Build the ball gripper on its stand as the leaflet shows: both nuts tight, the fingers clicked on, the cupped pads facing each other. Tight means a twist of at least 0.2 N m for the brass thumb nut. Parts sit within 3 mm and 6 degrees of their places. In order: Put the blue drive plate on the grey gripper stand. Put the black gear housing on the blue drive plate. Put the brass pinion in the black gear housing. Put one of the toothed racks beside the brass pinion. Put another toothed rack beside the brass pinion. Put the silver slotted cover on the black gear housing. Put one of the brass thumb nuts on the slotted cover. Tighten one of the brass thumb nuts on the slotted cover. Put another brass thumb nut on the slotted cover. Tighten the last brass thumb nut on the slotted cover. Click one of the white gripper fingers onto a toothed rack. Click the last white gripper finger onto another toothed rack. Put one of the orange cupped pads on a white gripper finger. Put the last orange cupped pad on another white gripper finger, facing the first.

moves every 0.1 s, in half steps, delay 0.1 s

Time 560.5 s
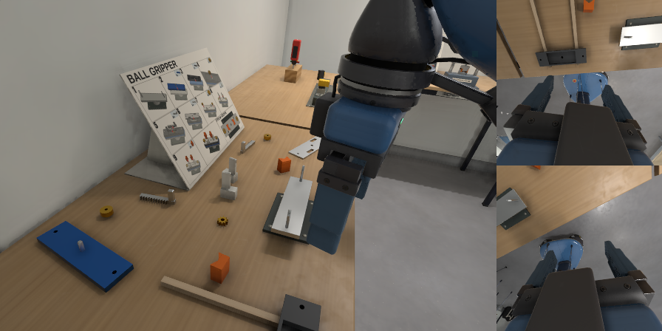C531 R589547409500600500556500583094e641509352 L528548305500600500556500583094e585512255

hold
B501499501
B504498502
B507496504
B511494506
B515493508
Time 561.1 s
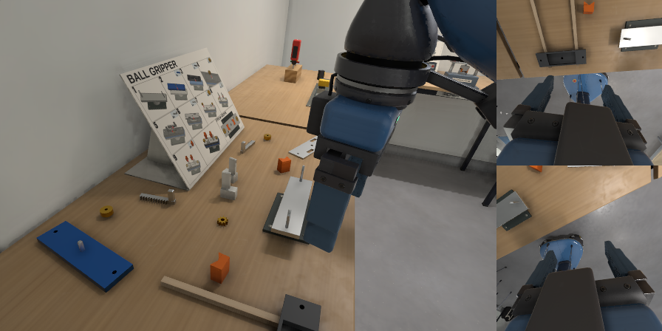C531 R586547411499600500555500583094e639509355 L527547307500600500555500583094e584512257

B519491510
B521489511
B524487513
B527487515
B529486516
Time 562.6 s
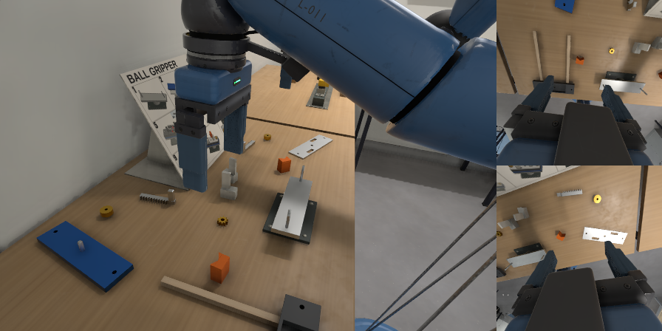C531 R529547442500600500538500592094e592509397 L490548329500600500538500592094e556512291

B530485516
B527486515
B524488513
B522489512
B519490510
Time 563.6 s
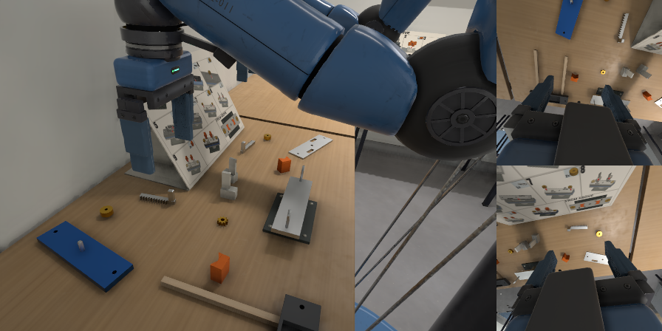C531 R503547452500600500531500595094e570509412 L474548336500600500531500595094e543512303

hold
hold
hold
hold
hold
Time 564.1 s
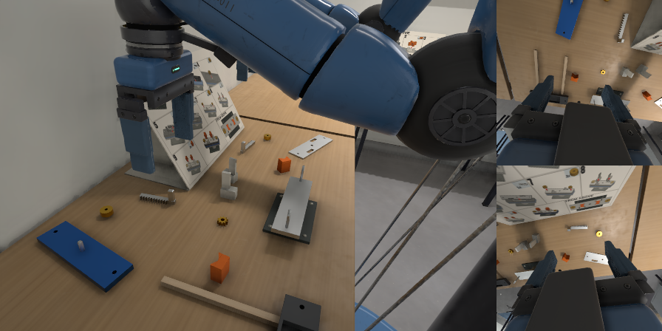C531 R504547452500600500531500595094e570509412 L474547336500600500531500595094e543512303

R500502500 L500502500
R500512500e500512500 L500512500e500512500
R502528499e500530500 L502528499e500530500
R502542499e500542500 L502542499e500542500
R500550500e502544499 L500550500e502544499
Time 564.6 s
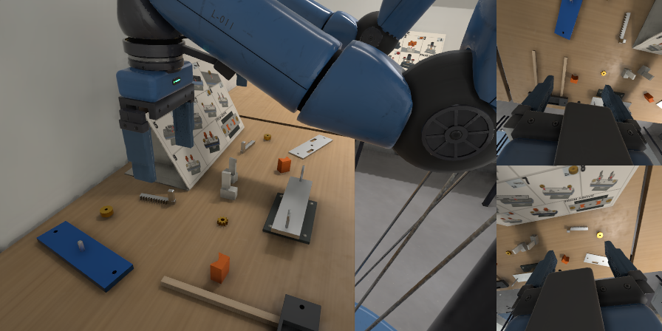C531 R504553452500600500531500595094e570515412 L474554336500600500531500595094e543518303

R498550501e502542499 L498550501e502542499
R500544500e500540500 L500544500e500540500
R500536500e500540500 L500538500e500540500
R502536499e500540500 L502538499e500540500
R502534499e500540500 L502532499e498540501
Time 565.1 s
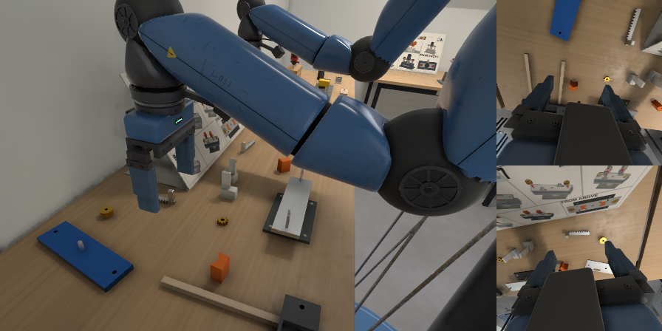C531 R504566452500600500531500595094e570526412 L474566336500600500531500595094e543530303

R500522500e498534501 L500520500e497534502
hold
hold
hold
R502500499
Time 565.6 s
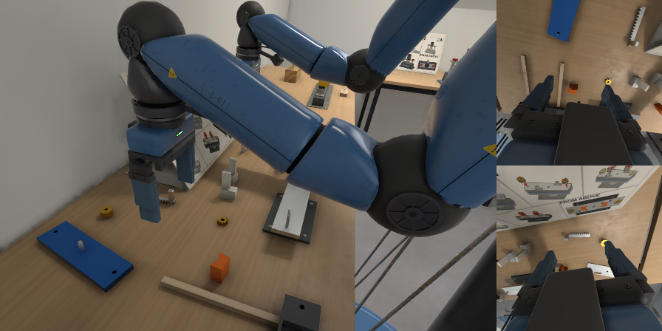C531 R503568452500600500531500595094e570530412 L474569336500600500531500595094e542534303

hold
L499502498
L494504499
L486510500500502500500
L474516498500506500500
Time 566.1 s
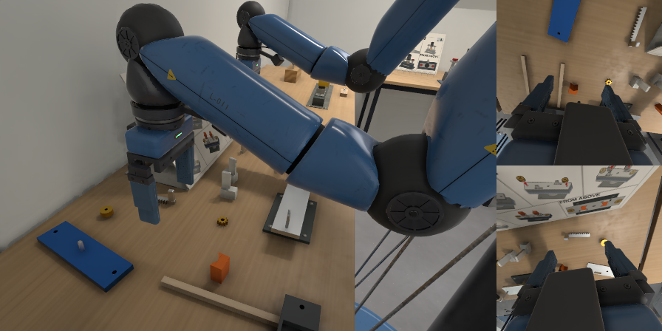C531 R504568452500600500531500595094e570530412 L473570336500600500532500595094e542533303

L465522494500508500495
L455530494500508500500
L448532494500508500492
L446532490501510502500
L446532490501512502497
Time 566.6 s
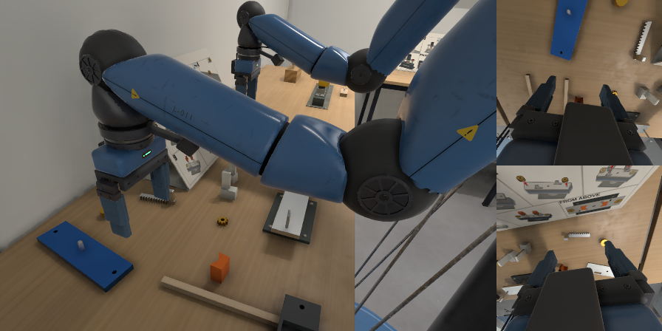C531 R504568452500600500531500595094e570530412 L460578334501600500540500592086e533530305

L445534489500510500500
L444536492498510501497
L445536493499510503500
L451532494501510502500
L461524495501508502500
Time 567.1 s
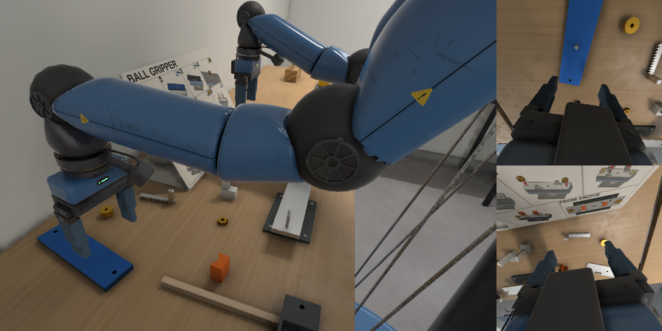C531 R504568452500600500531500595094e570530412 L445588331501600500549500587080e520522307

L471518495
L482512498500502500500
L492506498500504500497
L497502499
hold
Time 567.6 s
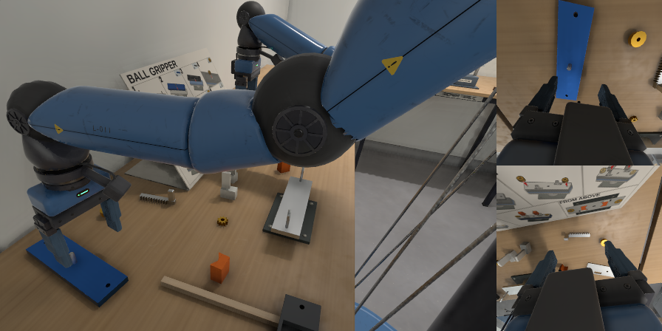C531 R504568452500600500531500595094e570530412 L440591331500600500551500586080e515519307

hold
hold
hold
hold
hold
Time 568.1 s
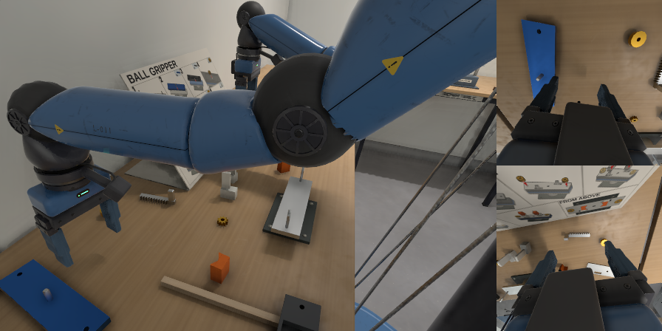C531 R504568452500600500531500595094e570530412 L440591331500600500551500586077e515519307

L501500497
L501500490
L499498481500498500500
L501498473
L501498461
L501498454500498500500
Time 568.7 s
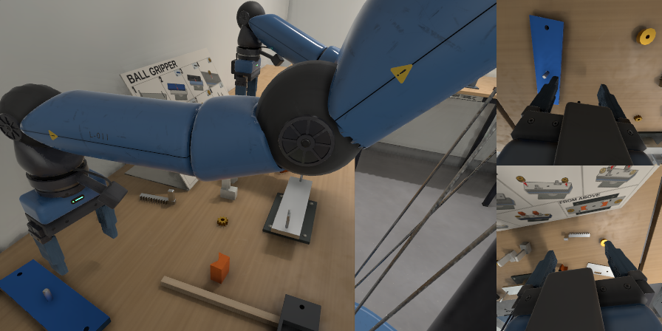C531 R504568452500600500531500595094e570530412 L440591325501600500551500586077e516520304

L500500452
L501504451
L500508457498498501500
L500514467
L500520478
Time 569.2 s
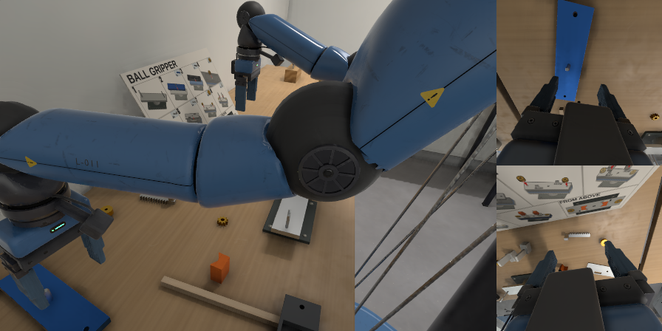C531 R504568452500600500531500595094e570530412 L440593313500600500549500587077e518522299

L501524490
L499518496
L499510498
L500504500
hold
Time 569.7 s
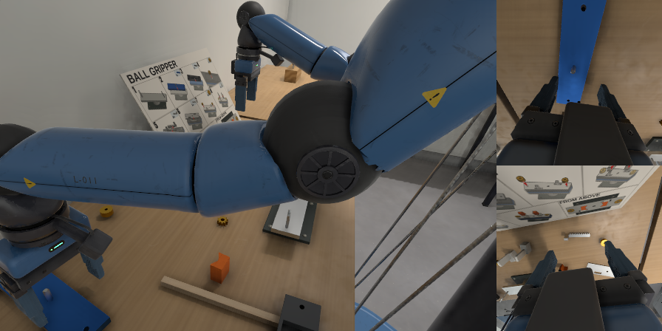C531 R504568452500600500531500595094e570530412 L440597311500600499549500587077e517522299

hold
L501500497
L501500494
L502500492
L501502490
L501504487502500499500
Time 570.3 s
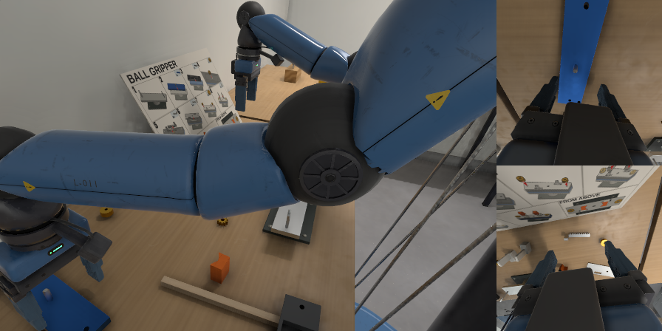C531 R504568452500600500531500595094e570530412 L440598310500600499549501587077e517522298

L502506484503500501497
L501510487
L500514493500502500500
L501514497
L502512499
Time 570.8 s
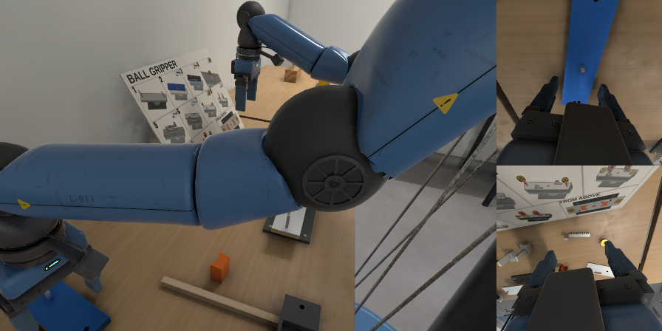C531 R504568452500600500531500595094e570530412 L440601307500600501550500587074e517522297

L502508499
L502504499
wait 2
L500500500500500500460
L500500500500500500460
L500498500500500500460
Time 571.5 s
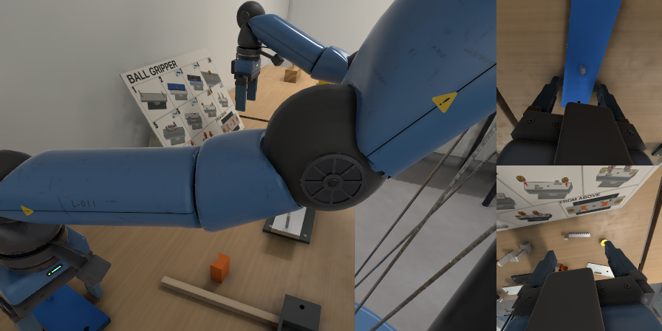C531 R504568452500600500531500595094e570530412 L441602307500600500550500587074e517522297

hold
L500500500500500500460
L501500502500500500490
L501500502500500500490
L500500500500500500490
L500500500
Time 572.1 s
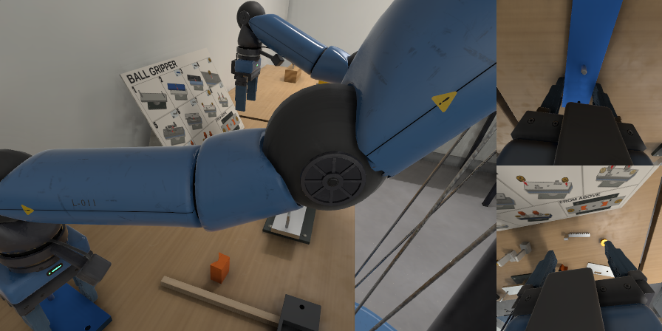C531 R504568452500600500531500595094e570530412 L441602307500600500550500587056e517522297

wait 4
R500496500 L500496500
R500484500e500484500 L500484500e500484500
R500466500e500466500 L500466500e498464501
R503454501e500456500 L498450501e500458500
R503448501e498458501 L500440500e506462498
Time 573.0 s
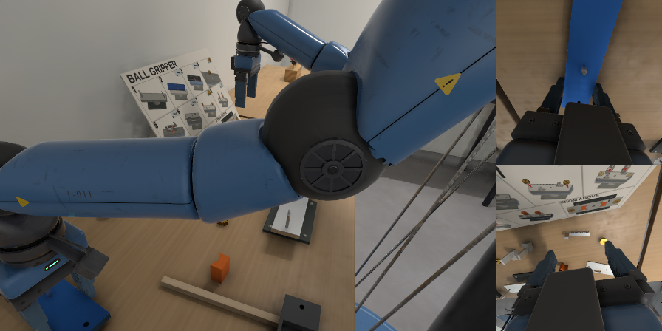C531 R503563452500600500531500595094e570524412 L441597307501600500550500587056e517516297

R502450499e498458501 L502444499e506464498
R502456499e500460500 L502456499e502462499
R502462499e500460500 L500460500e502462499
R500462500e500460500 L498460501e500460500
R500468500e502460499 L500466500e500458500
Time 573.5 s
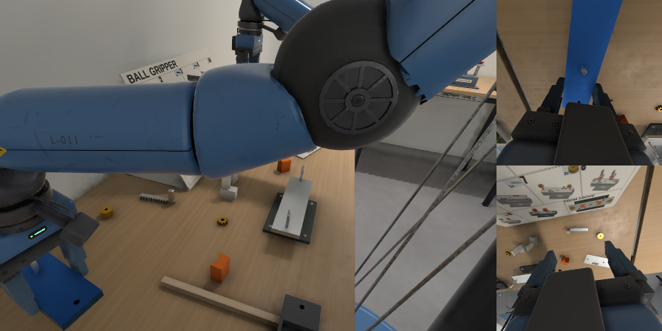C531 R504551452500600500531500595094e569513412 L441584307500600500550500587056e517505297

R503480501e503470498 L501478502501500502500e497466499
R503494501
hold
hold
hold
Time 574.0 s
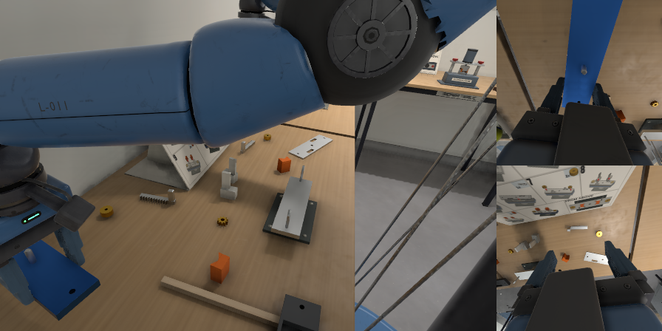C531 R504547452500600500531500595094e570509412 L441581307500600500550500587056e517501297

hold
L504494502501502502500
L510494508501506502500
L521492517500512500500
L529490526500520500500
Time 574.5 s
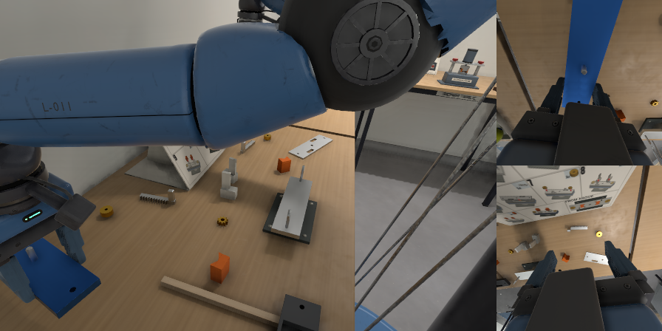C531 R503547452500600500531500595094e570509412 L442580308500600501553500585056e520502298

L537488533501526502500
L546486537500530500500
L548484540500532500500
L549486542500532500500
L548486543500532500500
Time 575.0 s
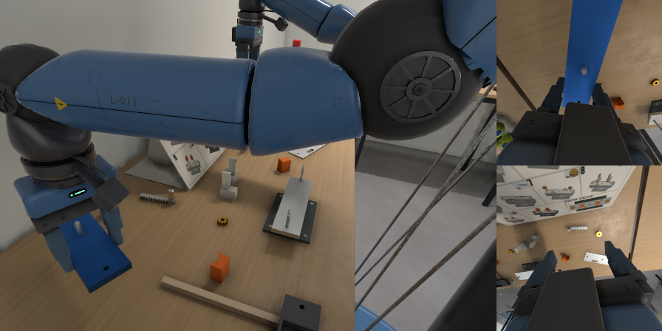C531 R504547452500600500531500595094e570509412 L453577318500600500574500568056e532509300

L546484541501534502500
L546482544501534502500
L546484544500532500500
L546484544500532500500
L549486544502534499500
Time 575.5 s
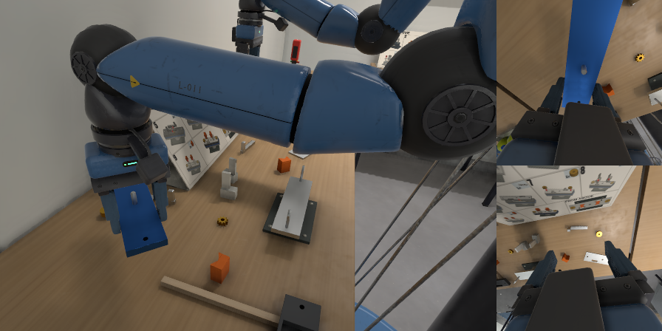C531 R504547452500600500531500595094e570509412 L466573330499600500591501541056e542512302

L549486544502534499500
L546486544500532500500
L546486544501532502500
L548486543503534501500
L549486542502534499500
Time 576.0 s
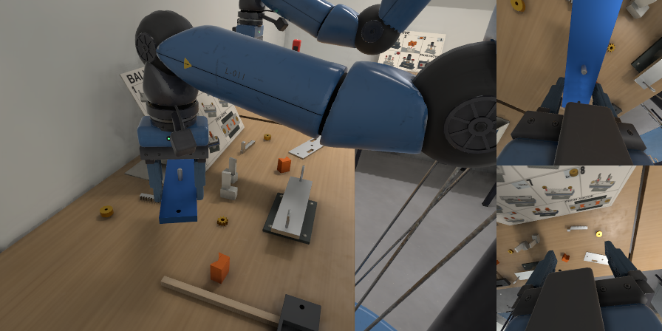C531 R504547452500600500531500595094e570509412 L479570343499600500600501509056e549514302

L548486543500532500500
L546486541500532500500
L545486539502530499500
L539488534502526499500
L530490528500520500500
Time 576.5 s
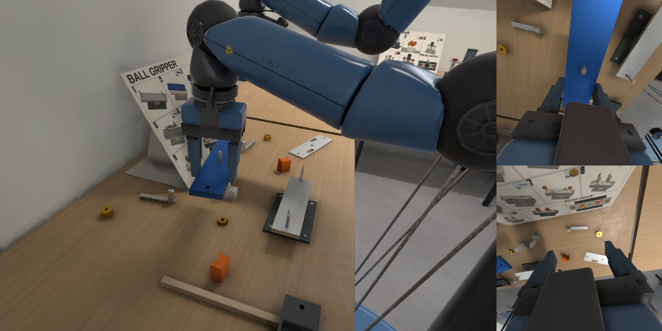C531 R504547452500600500531500595094e570509412 L491567354499600500598500478056e554515304

L519492518502514499500
L511494509502508499500
L507496503
L503498501
hold
